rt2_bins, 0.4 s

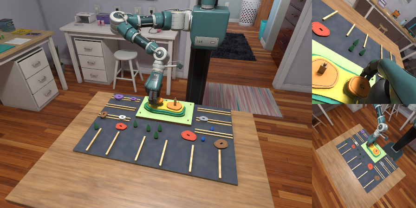R 480 -206 78, 1 -2 -100, 99 -17 1, 42, tips 15 18 124, 24 74 125, 6 76 126, -10 43 56, -22 42 51. Camera 1282 -30 667, -78 -17 -60, -21 98 0

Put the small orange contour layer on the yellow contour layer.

0 127 128 121 128 128 128 182 128 128 128 128 128 128 128 128 128 128 128 128 128 128 128
